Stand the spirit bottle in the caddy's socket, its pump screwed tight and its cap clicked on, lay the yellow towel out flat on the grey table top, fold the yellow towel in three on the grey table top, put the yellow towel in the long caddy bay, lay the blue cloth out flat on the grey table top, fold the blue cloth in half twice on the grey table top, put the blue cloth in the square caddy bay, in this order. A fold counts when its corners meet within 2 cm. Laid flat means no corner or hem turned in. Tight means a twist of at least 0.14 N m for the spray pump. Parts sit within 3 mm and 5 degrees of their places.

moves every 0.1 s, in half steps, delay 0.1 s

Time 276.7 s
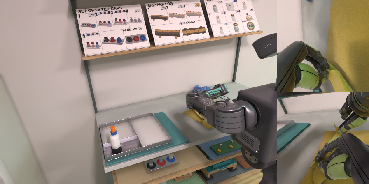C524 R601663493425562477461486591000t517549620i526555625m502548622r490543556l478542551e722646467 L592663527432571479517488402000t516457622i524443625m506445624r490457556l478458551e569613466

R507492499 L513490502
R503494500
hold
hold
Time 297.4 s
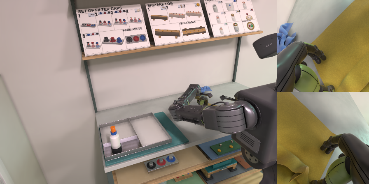C524 R648668503501600501545498589071t515504624i524590625m506590626r490540566l479539560e711620491 L605668535500600501429501430052t515485624i523418626m506419625r490459565l479461559e544622456

Lt501483497i500511499m500510499r500500497
Rm500500499 Lt500498500i500508499m500506500r499500497l501499497
R500504497 L497506497t499505502i500505500m500503501
Lt499506502r500500497l500500498
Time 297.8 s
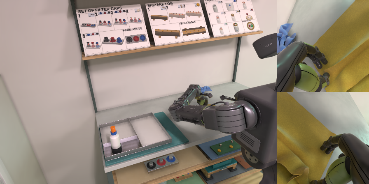C524 R648668503501600501545499589071t515504624i524590625m506590625r490540566l479539560e711620491 L605669535501600502428502430019t516464621i524429624m506432623r490460561l479460556e544623456

Lt499505502m500500502l500500498
Rm501500500 L497508497t500505501r500499498
Lt500505502i500501501r500499500
R500506497 Lr500499502l500500501
Rt499500500 L496508496r500500503l500500502
Rm500500501 Li500501500l500500503
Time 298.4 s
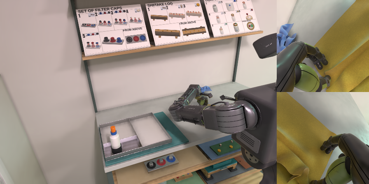C524 R648668503500600501545499589071t515504624i524590625m507590625r490540566l479539560e712620490 L606668535501600502429502430022t516469623i524431625m506433625r490459559l479460554e545623456

R500504497 Li500502500m500501500r500501502
L497508497r500500502l500501502
Lr500500502
Rm499500500
L496508496r500500501l501500501
hold
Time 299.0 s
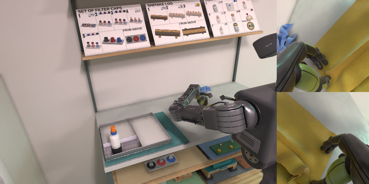C524 R648668503501600501545499589071t515504624i524590625m506590625r490540566l479539560e711620491 L605668535501600502429502430022t516469623i524431626m506434625r490459564l479461558e545623456

Lr500500501
R500506497
hold
R500504497m500501500
hold
Rt501500500 Ll500500501
hold
hold
R500506497
hold
R500504497m500500501
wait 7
Rm500501500
Rt500500501
hold
hold
hold
hold
hold
hold
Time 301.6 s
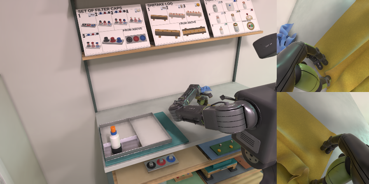C524 R648668503500600501545499589071t515504625i524590625m506590625r490540566l479539560e711620491 L605668535501600502429502430022t516469623i524431626m506434625r490459565l479461559e545623456

hold
Rt501499499
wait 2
Lt499505501i500501500m500498501
Lt499510501i500496500m500493501r500501501
Lt499516501i500490500m500488501
Lt500516501i500489500m500487500l500500501
L497506497t500516501i500491500m500489500
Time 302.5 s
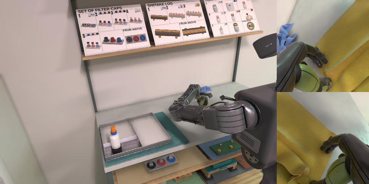C524 R648668503501600501545498589071t515504624i524590625m506590625r490540566l479539560e711620491 L605668535501600502429502430036t515476624i524425626m506426625r490460566l479461559e545623456

Lt501514501i500496500m500492500
Lt501512500i500499500m500495500
Rm499500500 Lt501510500m501500500
Lm500502500
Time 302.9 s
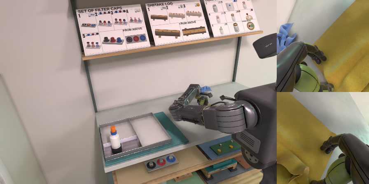C524 R648668503501600501545499589071t515504624i524590625m506590625r490540566l479539560e711620491 L605668535501600502429501430055t514487624i524419626m506417625r490460566l479461560e545622456

Lm500502500
R500506497t501500501
L499508496t501498500i500502500m500501500
R500504497 Lt501491500i500504500m500503500r500499498l500500498
Lt501486499i499506499m500505499r500500497
Rm501500500 Lt501487499l501500497
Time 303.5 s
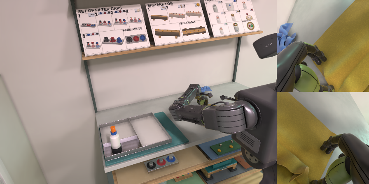C524 R648668503500600501545499589070t515504625i524590625m506590625r490540566l479539560e711620491 L605668535500600501429501430054t514489624i524420626m506420625r490460565l479461559e545622456

L499506499t501492500i500503500m500503500r500500497
Li500502500r500500497l501499497
Lt501499500
L500506497i500501500m500501500r499499499l500499498
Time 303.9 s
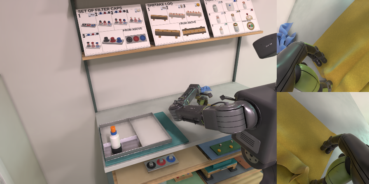C524 R648668503500600501545499589070t515504625i524590625m506590625r490540566l479539560e712620490 L605668535500600501429501430040t515480624i523425625m506425625r491460561l479461556e545622456

Ll499500500
Rt501499499 Lt501500500r500499501l500500501
Lr500500502l500501502
L500506497r500500503
Ll500500502
Lt501501501
Lr500500501
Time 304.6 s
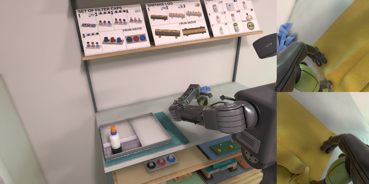C524 R648668503501600501545499589071t515504624i524590625m507590625r490540566l479539560e711620490 L605668535500600502429501430040t515480624i523426625m506426625r490459563l478460557e545622456

Rt500500501 L500508497
R500506497 Ll501501501
Lr500500501
R500506497 L499506496
Rm499500501
R500504497
R500504497
Rm500501500
L499508499t501501500
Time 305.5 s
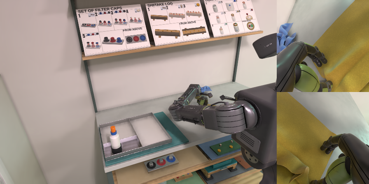C524 R648668503501600501545499589071t515504625i524590625m506590626r490540566l479539560e711620491 L605668535500600501429501430039t514480624i523426625m506426625r490459565l479461559e545622456

hold
L500506497
hold
hold
R500506497
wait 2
R500504497 L500508497
Rt501499499
hold
L497506497
hold
R500506497
Rt501499501
